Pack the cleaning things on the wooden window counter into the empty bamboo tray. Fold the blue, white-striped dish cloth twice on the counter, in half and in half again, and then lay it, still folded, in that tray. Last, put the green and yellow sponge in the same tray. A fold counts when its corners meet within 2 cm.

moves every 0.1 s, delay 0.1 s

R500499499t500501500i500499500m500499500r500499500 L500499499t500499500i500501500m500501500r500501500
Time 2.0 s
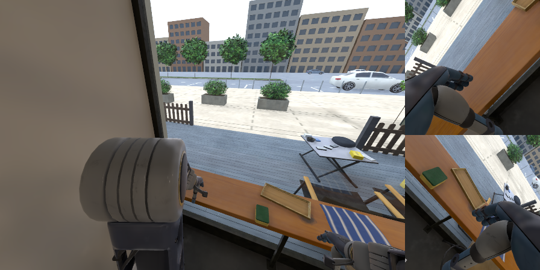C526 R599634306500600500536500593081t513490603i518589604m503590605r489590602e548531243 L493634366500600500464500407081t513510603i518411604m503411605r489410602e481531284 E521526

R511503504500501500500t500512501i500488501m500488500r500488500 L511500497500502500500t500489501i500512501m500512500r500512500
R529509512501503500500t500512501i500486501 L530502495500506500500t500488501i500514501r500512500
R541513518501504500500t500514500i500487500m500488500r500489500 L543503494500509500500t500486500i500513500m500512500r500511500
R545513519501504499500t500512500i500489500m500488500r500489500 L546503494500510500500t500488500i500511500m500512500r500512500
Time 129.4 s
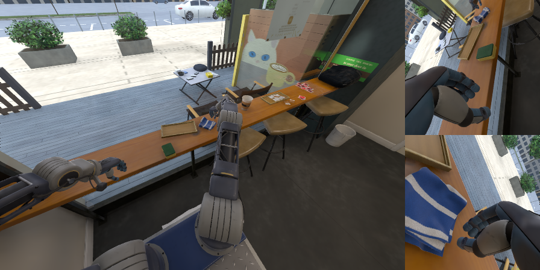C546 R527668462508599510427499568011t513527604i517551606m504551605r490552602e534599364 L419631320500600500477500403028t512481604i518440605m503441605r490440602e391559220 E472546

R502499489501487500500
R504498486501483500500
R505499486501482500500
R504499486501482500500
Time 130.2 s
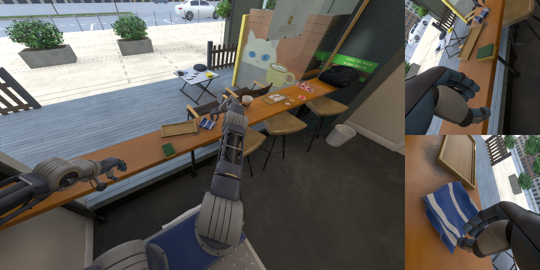C546 R529668453503599515405498531011t513527604i517551606m504552605r490552602e541601363 L419631320500600500477500403028t512481604i518440605m503441605r490440602e391559220 E472546

R501499495
hold
hold
hold
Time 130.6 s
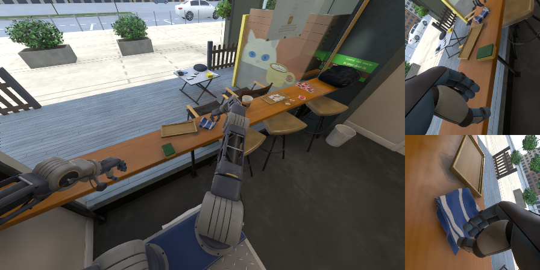C546 R529668450501599516402498520011t513527604i517551606m504552605r490552602e542603363 L419631320500600500477500403028t512481604i518440605m503441605r490440602e391559220 E472546

hold
R499499499
hold
R499499499
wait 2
R499499503501502500500t500497500i500503500m500502500r500502500
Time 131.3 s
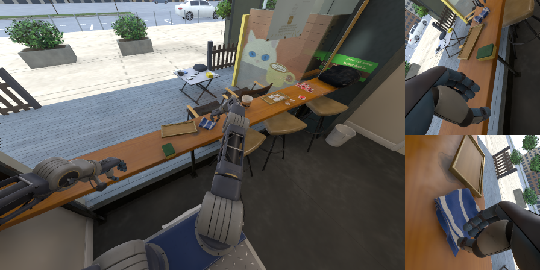C546 R529668450501599516402498520011t513527604i517551606m504552605r490552602e541603363 L419631320500600500477500403028t512481604i518440605m503441605r490440602e391559220 E472546

R497499507501504500500t500485500i500515500m500514500r500514500
R496499508501505500500t500475500i500522500m500521500r500522500
R496499508502506500500t500479500i500521499
R497498509502506500500m500513500r500511499
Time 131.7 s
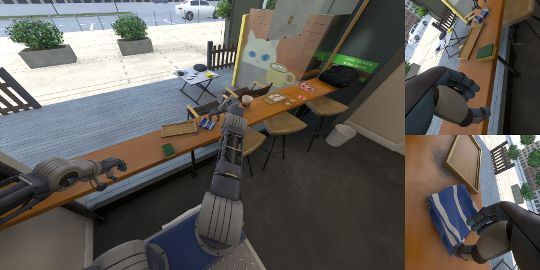C546 R528668454502599517403498526045t513510605i517568606m503568606r490568603e540604364 L419631320500600500477500403028t512481604i518440605m503441605r490440602e391559220 E472546

R496498509501505500500i500505500r500506499
R496499509501505500500
R496499508502506500500
R497499508502506500500
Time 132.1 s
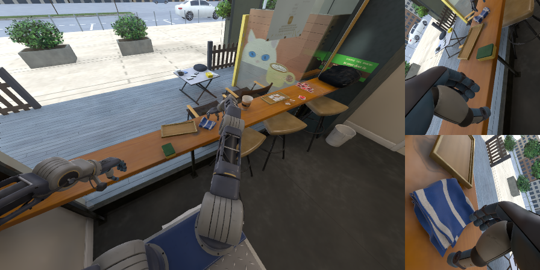C546 R526668458504598519406497534062t513502604i517577606m503577606r490577602e538607365 L419631320500600500477500403028t512481604i518440605m503441605r490440602e391559220 E472546

R496498508502506500500
R497500507502505500500
R498500506502506500500
R498505504501506500500
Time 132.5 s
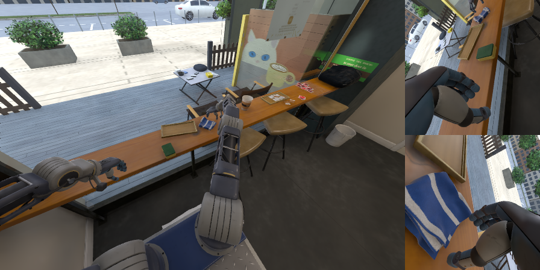C546 R525668462505598521409496542062t513502604i517576606m503577606r490577602e536607365 L419631320500600500477500403028t512481604i518440605m503441605r490440602e391559220 E472546

R498506501501505500500
R500505499501503500500
hold
hold
